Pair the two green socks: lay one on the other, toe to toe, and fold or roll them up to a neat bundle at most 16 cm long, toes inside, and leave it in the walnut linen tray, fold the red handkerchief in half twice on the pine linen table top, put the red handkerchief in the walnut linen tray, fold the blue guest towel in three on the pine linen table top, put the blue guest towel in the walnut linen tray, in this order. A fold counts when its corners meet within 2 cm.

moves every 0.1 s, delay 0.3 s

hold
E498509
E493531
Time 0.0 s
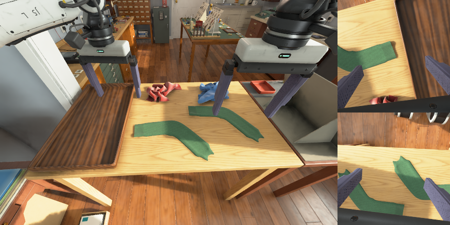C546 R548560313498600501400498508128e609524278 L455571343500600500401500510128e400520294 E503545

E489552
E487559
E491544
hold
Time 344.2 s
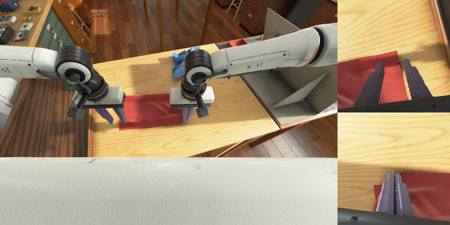C560 R516616315499600504400499499002e587530300 L449613306500600500400500502040e382525282 E500560

R499477521506500500500
R499479519506500500500
R499482516506500500500
R500486513505500500500
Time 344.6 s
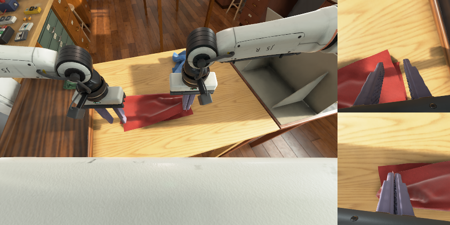C560 R516605323498599512400499498002e588524299 L449613306500600500400500502040e382525282 E500560

R500492508504500500500
hold
hold
hold
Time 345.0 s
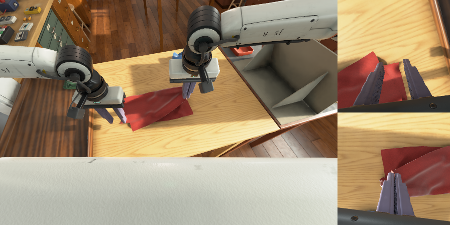C560 R515597329498598520400499498002e588520299 L449613306500600500400500502040e382525282 E500560

hold
hold
hold
L508502500502495500500
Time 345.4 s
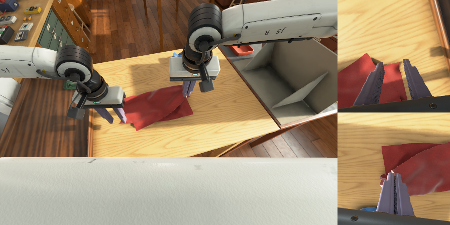C560 R515596330498598522400499498002e588520299 L449613306500600500400500502040e382525282 E500560

L516503501503490501500
L523503501503489501500
L527503501503489501500
L528504500504489500500
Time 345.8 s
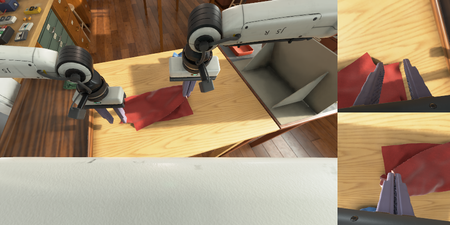C560 R515596330498598522400499498002e588520299 L450614306500600501400500499040e383526283 E500560

L526505500504489500500
L521505500503489500500
L516505500503489500500
R500500500499500501500 L512506500503491501500
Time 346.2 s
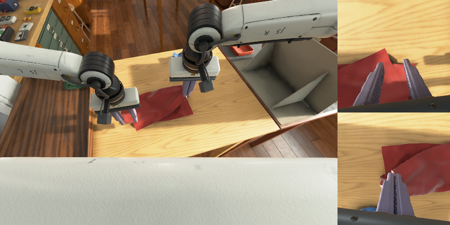C560 R515596330498598522400499498002e588520299 L461615306498600506402499482040e392526291 E500560

L508508500502494501500
R500500500500500500500 L505509500501496500500
L504508501502496500500
L504507500502496500500e508501504
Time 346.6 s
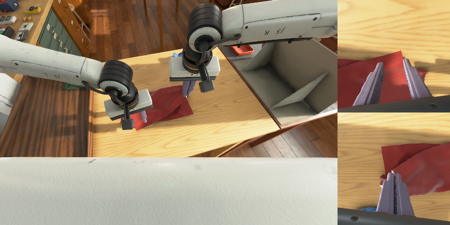C560 R515596330498598521400498498002e588520299 L469618306496599510406499467040e401528297 E500560

L503505500501496501500
L501503500
L500501499500499500500
hold
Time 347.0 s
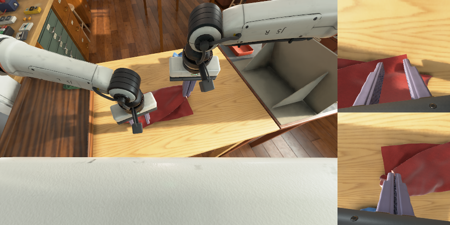C560 R515596330498598521400498498002e588520299 L471621306495599512408500461040e404530299 E500560

hold
L500503502504500502500
L499506503507499503500
L499506502508499504500
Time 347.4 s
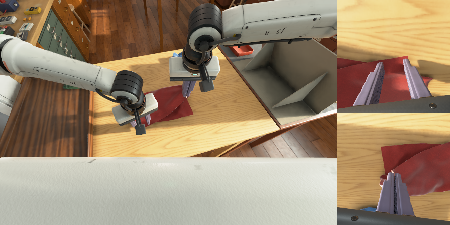C560 R515597330498598521400498498002e588520299 L471622306494599512409499458040e405530299 E500560

L499506501508499504500
L500505501
L500503500
L500503500500500501497
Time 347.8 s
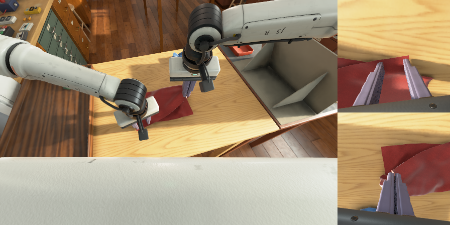C560 R515597330498598521400498498002e588520299 L471624307490597520410499457040e409531301 E500560

L500504500500500501496
L500504500500500500509
hold
hold
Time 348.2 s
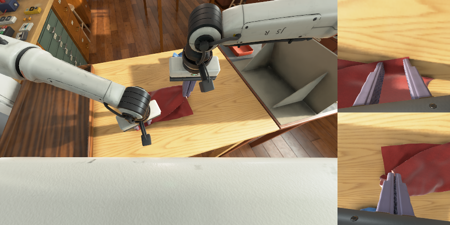C560 R515596330498598521400498498002e588520299 L471625307487596524410499457040e411532302 E500560

hold
hold
hold
hold
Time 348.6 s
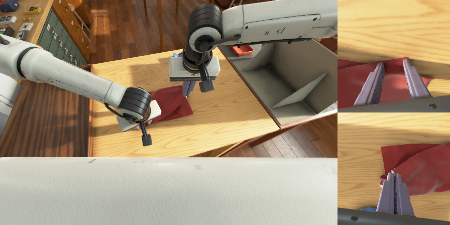C560 R515597330498598521400498498002e588520299 L471625307487596525410499457039e411532302 E500560

hold
L499505500499500500495
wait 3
L499504499500500500495
hold
L499505499499500500495
